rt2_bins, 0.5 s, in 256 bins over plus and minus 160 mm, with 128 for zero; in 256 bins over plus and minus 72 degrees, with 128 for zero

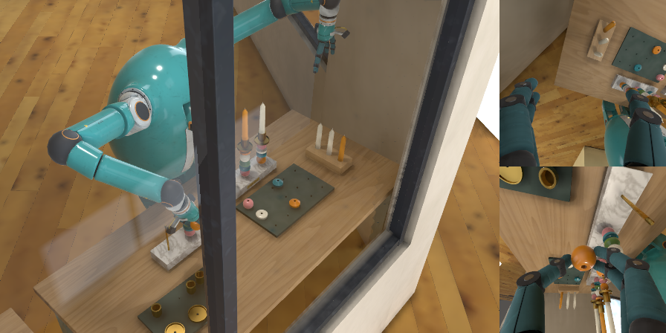R 329 -379 184, 4 42 -91, -100 9 0, 29, tips 0 -23 146, 12 24 147, -12 21 146. L 445 367 394, 0 0 -100, 0 -100 0, 126, tips 0 75 145, 12 -74 147, -12 -74 147. Base. Camera 963 -1331 1432, -32 67 -67, 90 44 1

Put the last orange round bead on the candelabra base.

0 71 108 141 127 128 116 228 128 128 128 128 128 128 128 128 128 128 128 128 128 128 128 0 128 128 128 128 128 128 128 128 128 128 128 128
